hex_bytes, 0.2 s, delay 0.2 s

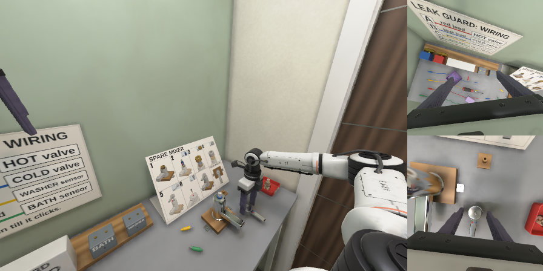R 204 523 485, 0 100 0, 75 0 66, 70. L -398 94 212, -16 95 27, 42 -19 89, 128. Base. Camera 552, 0 33 94, 100 0 0

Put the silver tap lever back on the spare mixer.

80A7F982B800800800749800800800800800800000800800800
